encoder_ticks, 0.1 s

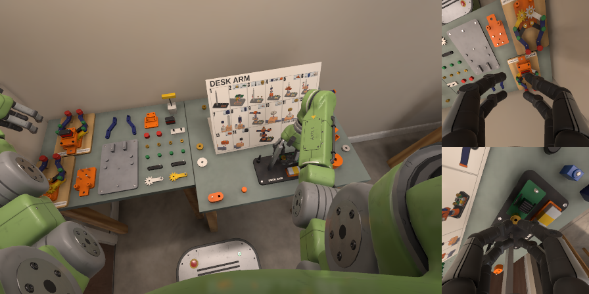R joints 25 -25 83 35 139 134 -108, 409 -310 64, -14 21 -97, -82 -57 0, 7, tips 19 -11 146, 18 11 147, -18 11 146, -18 -11 146. L joints 34 29 60 24 138 135 -11, 577 485 254, 16 -6 -99, 34 94 0, 30, tips 18 23 147, 18 -23 146, -18 -22 146, -18 23 147. Torso joints 751. Base. Camera 99 -12 780, 48 -9 -87, -19 -98 0
2328,1767,2994,2443,3624,3570,822,7,19,-11,146,18,11,147,-18,11,146,-18,-11,146,2429,2376,2729,2316,3616,3581,1922,30,18,23,147,18,-23,146,-18,-22,146,-18,23,147,751,0,0,2048

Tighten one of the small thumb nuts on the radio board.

2323,1774,3003,2419,3612,3572,755,6,19,-11,147,18,11,147,-18,11,146,-18,-11,146,2429,2375,2730,2316,3616,3582,1922,31,18,23,147,18,-24,147,-18,-22,146,-18,22,146,751,0,0,2048
